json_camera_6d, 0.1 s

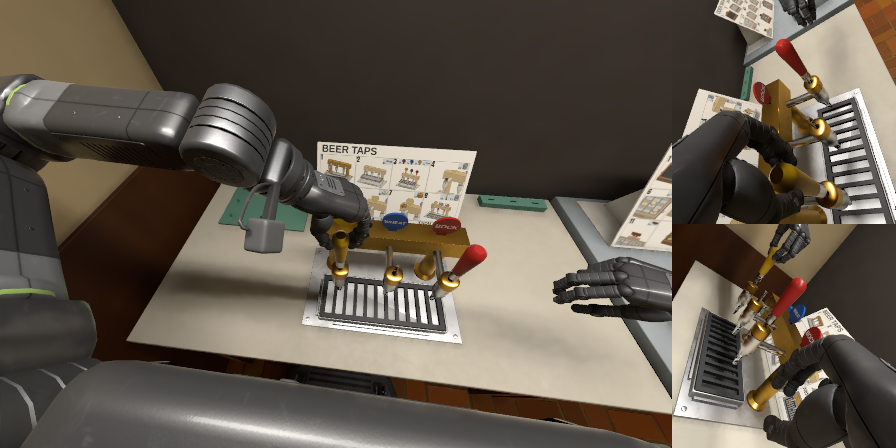R 414 136 392, -36 41 84, -82 -57 -7, 26, tips 15 26 124, 24 67 126, 7 68 126, -10 40 66, -21 39 60. L 8 29 374, 1 60 80, -97 19 -13, 21, tips 15 -28 124, 24 -64 125, 7 -64 125, -10 -43 55, -22 -42 51. Base. Head 7 52. Camera 619, 0 -60 -80
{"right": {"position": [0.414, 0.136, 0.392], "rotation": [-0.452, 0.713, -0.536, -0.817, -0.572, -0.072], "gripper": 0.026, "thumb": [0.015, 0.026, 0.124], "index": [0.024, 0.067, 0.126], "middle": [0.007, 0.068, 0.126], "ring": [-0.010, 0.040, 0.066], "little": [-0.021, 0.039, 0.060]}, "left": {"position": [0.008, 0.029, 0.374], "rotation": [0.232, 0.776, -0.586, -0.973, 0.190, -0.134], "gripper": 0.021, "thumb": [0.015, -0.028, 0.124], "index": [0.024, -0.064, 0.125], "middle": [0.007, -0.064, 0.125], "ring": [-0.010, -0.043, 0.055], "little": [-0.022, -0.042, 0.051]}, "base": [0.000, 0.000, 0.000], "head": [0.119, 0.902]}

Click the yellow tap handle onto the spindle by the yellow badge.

{"right": {"position": [0.414, 0.136, 0.392], "rotation": [-0.452, 0.713, -0.536, -0.817, -0.572, -0.071], "gripper": 0.026, "thumb": [0.015, 0.025, 0.124], "index": [0.024, 0.066, 0.126], "middle": [0.007, 0.068, 0.126], "ring": [-0.010, 0.040, 0.066], "little": [-0.021, 0.039, 0.060]}, "left": {"position": [0.008, 0.032, 0.379], "rotation": [0.232, 0.777, -0.585, -0.973, 0.190, -0.133], "gripper": 0.006, "thumb": [0.017, -0.051, 0.117], "index": [0.022, -0.054, 0.122], "middle": [0.006, -0.052, 0.120], "ring": [-0.011, -0.043, 0.055], "little": [-0.022, -0.042, 0.051]}, "base": [0.000, 0.000, 0.000], "head": [0.116, 0.902]}
